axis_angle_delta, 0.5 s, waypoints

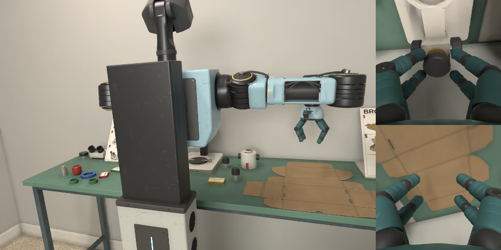R 378 -462 959, 0 0 -100, 34 94 0, 50, tips 19 -33 131, 19 33 131, -19 33 131, -19 -32 131. L 583 53 973, 12 0 -99, 10 99 2, 35, tips 19 25 131, 19 -26 131, -19 -27 131, -19 26 131. Base. Camera -751 -346 1262, 92 33 -20, 32 -94 -7

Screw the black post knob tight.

right position: 0.0 0.0 0.0; gripper: 5.0; thumb: 0.0 0.0 0.0; index: 0.0 0.0 0.0; middle: 0.0 0.0 0.0; ring: 0.0 -0.1 0.0
left position: 0.2 -0.1 0.0; rotation: -0.06 0.15 0.99 44.4; gripper: 2.6; thumb: 0.0 -0.4 0.0; index: 0.0 0.5 0.0; middle: 0.0 0.6 0.0; ring: 0.0 -0.5 0.0
base: 0.0 0.0 0.0
